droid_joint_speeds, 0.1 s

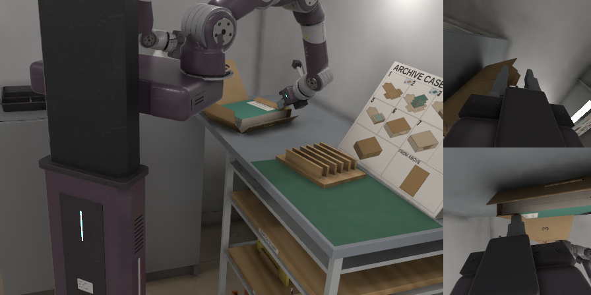R joints 28 56 27 77 85 51 19, 541 -251 62, 50 61 -61, -81 57 -9, 0. L joints 4 50 16 98 -47 -63 108, 615 84 186, 75 -60 -28, 28 -9 96, 37. Torso joints 794. Base. Camera -1028 -681 552, 86 35 -38, 40 -92 5

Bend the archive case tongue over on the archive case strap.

[0.00, 0.00, 0.00, 0.00, 0.00, 0.00, 0.00, 1.00, -0.06, -0.02, 0.06, 0.07, 0.07, -0.06, -0.07, 0.60, 0.000, 0.000, 0.000, 0.00]
